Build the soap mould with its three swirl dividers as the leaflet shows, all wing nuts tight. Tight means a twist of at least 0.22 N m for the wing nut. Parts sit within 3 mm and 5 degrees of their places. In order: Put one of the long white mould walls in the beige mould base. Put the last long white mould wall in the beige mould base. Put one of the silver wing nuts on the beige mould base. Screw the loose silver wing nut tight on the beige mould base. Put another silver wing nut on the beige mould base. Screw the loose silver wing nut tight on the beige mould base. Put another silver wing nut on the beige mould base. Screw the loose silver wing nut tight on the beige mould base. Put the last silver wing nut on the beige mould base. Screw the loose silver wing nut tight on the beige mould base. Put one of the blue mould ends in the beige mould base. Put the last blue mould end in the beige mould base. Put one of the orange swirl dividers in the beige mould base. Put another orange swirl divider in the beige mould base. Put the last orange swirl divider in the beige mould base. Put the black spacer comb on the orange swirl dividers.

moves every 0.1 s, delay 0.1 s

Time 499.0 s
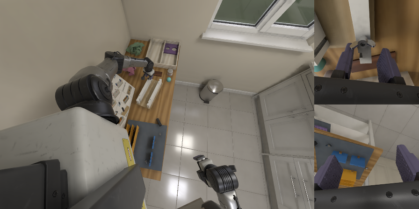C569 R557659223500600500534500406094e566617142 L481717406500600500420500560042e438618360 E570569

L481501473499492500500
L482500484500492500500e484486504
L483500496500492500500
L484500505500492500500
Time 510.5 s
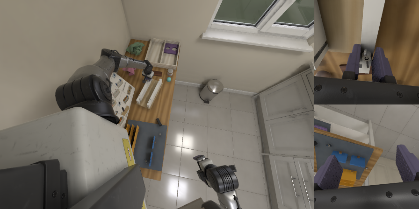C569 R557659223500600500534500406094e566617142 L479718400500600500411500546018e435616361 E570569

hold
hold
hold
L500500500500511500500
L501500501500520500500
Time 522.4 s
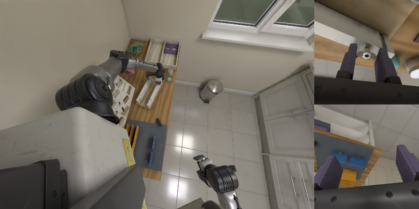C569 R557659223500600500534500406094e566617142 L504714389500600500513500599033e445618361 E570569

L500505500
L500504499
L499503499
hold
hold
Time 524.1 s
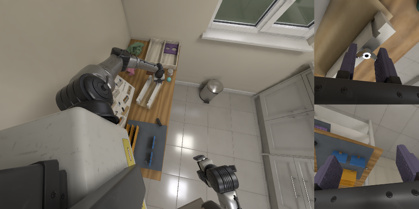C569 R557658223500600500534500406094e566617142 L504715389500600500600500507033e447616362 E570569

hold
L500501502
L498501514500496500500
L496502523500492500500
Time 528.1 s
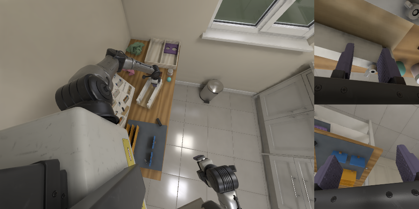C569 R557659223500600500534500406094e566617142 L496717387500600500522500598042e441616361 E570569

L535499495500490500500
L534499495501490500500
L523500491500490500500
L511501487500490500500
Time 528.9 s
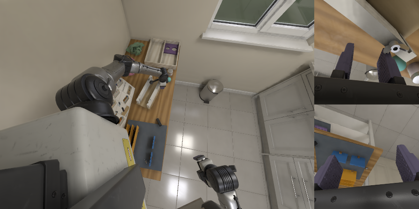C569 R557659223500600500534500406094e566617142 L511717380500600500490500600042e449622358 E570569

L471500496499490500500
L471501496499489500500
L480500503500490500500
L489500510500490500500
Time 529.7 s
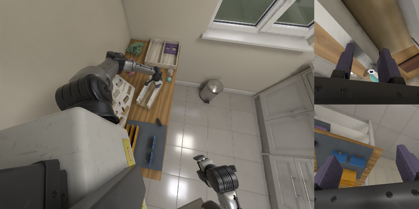C569 R557659223500600500534500406094e566617142 L499717384500600499462501593042e440619360 E570569

L519499508
L509499504501498500500
hold
hold
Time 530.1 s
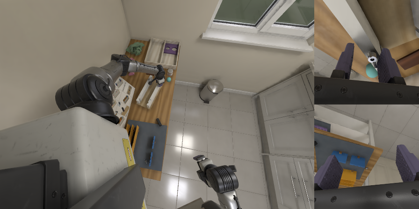C569 R557659223500600500534500406094e566617142 L505717387500600500455500589042e446622358 E570569

L511500507500496500500
L522500511500492500500
L525500505500490500500
L518500496500490500500e515503498
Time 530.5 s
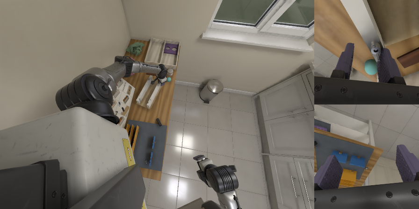C569 R557659223500600500534500406094e566617142 L509717389500600500450500587042e451624357 E570569

L512500490500490500500
L508500486500490499500
L498500481500490499500
L486501480500490500500
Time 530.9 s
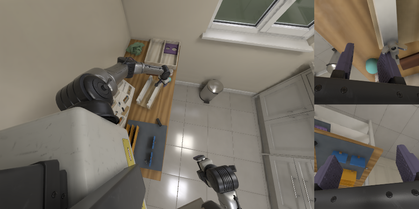C569 R557659223500600500534500406094e566617142 L515717386500600500437500577043e454625357 E570569

L478501481500490500500
L478501481499490500500
L482500491500490500500
L486500502500490500500
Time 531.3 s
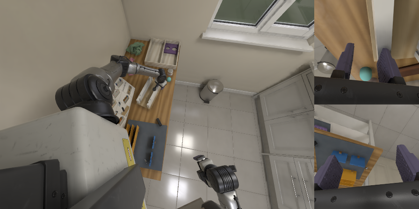C569 R557659223500600500534500406094e566617142 L507717378500600500426500567042e445623358 E570569

L487500511500490500500
L490501515499490501500
L500501522500490501500
L512500526500490500500
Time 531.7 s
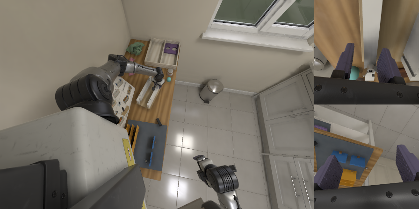C569 R557659223500600500534500406094e566617142 L503717382500600500418500557042e442622358 E570569

L517499529500490500500
L516499528500490500500
L517500517500490500500
L517501506501490500500
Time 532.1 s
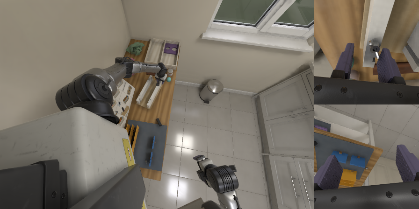C569 R557659223500600500534500406094e566617142 L509717394500600499410500543042e451625356 E570569

L517500498501490500500
L514500492500490500500
L507500484500490499500
L500500475500490499500
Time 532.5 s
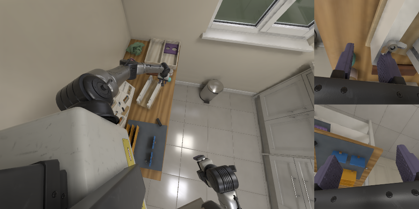C569 R557659223500600500534500406094e566617142 L515717393500600500404500529043e458627355 E570569

L494500471500490500500
L492501471499490500500
L489501482500490500500e484496503
L486501494500490500500
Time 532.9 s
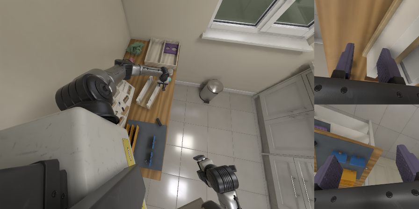C569 R557659223500600500534500406094e566617142 L513717383500600500401500517042e450627355 E570569

L482501501499490501500
L482501507499490501500
L488500518500490501500
L495499526500490500500
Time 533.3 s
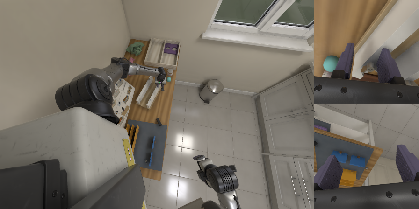C569 R557659223500600500534500406094e566617142 L507718383500600500400500501042e445625356 E570569

L495499520500489500500
L491500508500491500500
L493501500500494500500
hold
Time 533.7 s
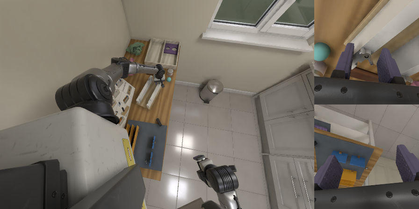C569 R557659223500600500534500406094e566617142 L504717390500600500401500488042e446625356 E570569

hold
L500500500500500500460
L500500500500500500460
L500500500500500500460
L500500500500501500460
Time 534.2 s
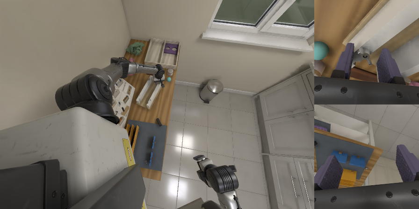C569 R557659223500600500534500406094e566617142 L504717390500600500401500485042e445625356 E570569

L500500500
hold
hold
hold
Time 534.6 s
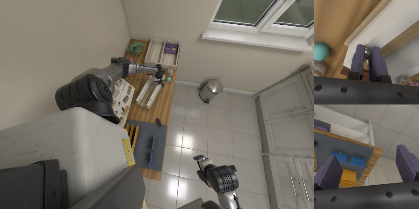C569 R557659223500600500534500406094e566617142 L504717389500600500401500486013e445625356 E570569

hold
hold
L498500500500508500500
L498500500500517500500
L497500500500524500500
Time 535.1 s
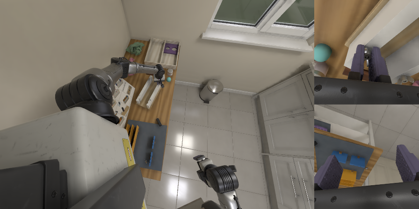C569 R557659223500600500534500406094e566617142 L504717389500600500400500494012e445625356 E570569

L497500500500528500500
L497500500501530500500
L497500500501531500500
L497500500500531501500
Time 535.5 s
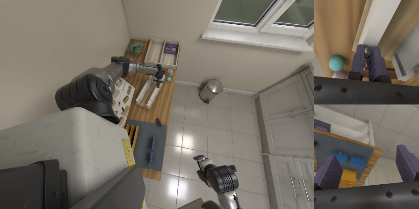C569 R557659223500600500534500406094e566617142 L505717389501600500406501533012e446624357 E570569

L497500500500530501500
L496500500500530501500
L496500500500531501500
L496500500500531501500
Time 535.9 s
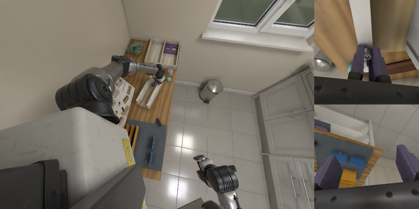C569 R557659223500600500534500406094e566617142 L505717389501600500424501565012e446623358 E570569

L496500500500530501500
L496500501500528501500
L496500501500524501500
L495500501500515501500
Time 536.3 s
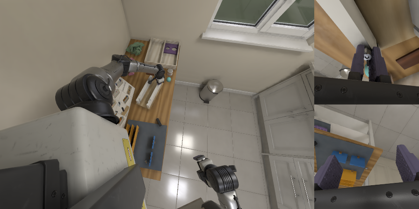C569 R557659223500600500534500406094e566617142 L505717389500600499457501590012e447622358 E570569

hold
hold
L499500500500500500500
hold
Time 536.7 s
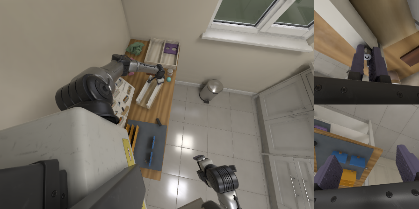C569 R557659223500600500534500406094e566617142 L505717389500600499467501594012e447622358 E570569

hold
hold
L500500500500500500500
hold
hold
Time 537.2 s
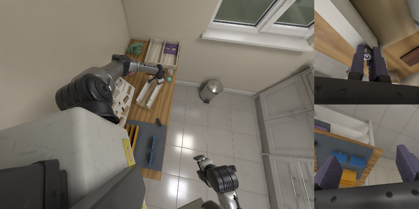C569 R557659223500600500534500406094e566617142 L505717389500600500466501594012e447622358 E570569

hold
L500500500500500500522
hold
hold
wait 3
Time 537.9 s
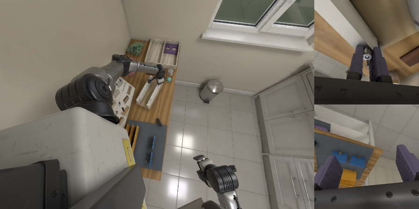C569 R557659223500600500534500406094e566617142 L505717389500600500466500594015e447622358 E570569

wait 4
L500500500500500500466
hold
hold
hold
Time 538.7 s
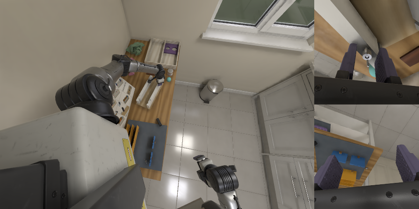C569 R557659223500600500534500406094e566617142 L505717389500600500466500594034e447622358 E570569

hold
hold
hold
hold
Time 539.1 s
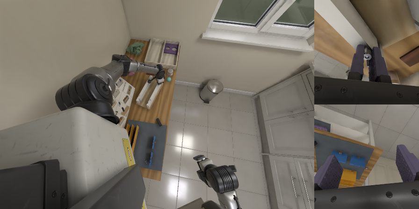C569 R557659223500600500534500406094e566617142 L505717389500600500466500594013e447622358 E570569

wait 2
L498500501500511500500
L496500501500519501500
L495500501500525501500
L495500502500526501500
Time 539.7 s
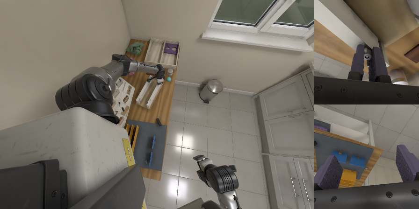C569 R557659223500600500534500406094e566617142 L505717389500600500477501597012e447622359 E570569

L495500502500521501500
L495500502501514500500
L495500502501511501500
L495500502500510501500
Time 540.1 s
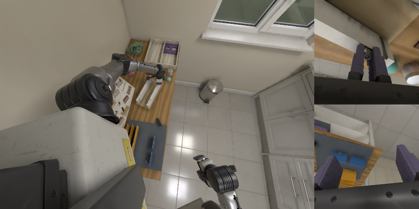C569 R557659223500600500534500406094e566617142 L505717389501600500504500600012e447621359 E570569

L495500503500509501500
L495500503500509501500
hold
hold
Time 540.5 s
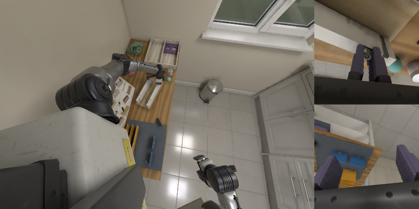C569 R557659223500600500534500406094e566617142 L505717389500600499512500599012e447621359 E570569

L499500501500500500500
hold
hold
hold
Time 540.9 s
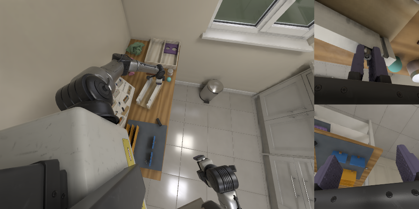C569 R557659223500600500534500406094e566617142 L505717389500600499511500599012e447621359 E570569

L500500500500500500500
hold
hold
hold
L500500500500501500522
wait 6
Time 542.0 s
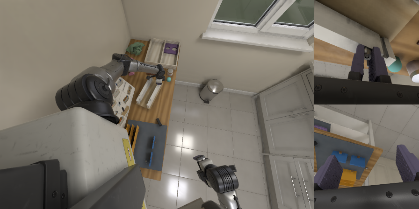C569 R557659223500600500534500406094e566617142 L505717389500600500510500599012e448621359 E570569

hold
hold
hold
hold
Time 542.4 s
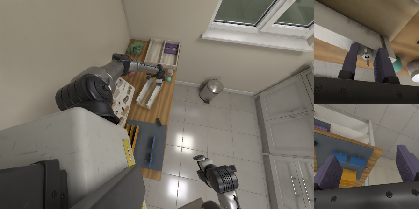C569 R557659223500600500534500406094e566617142 L505717389500600500511500599030e447621359 E570569

hold
L497493502500504501500
L495486502500505501500
L495477497501505500500
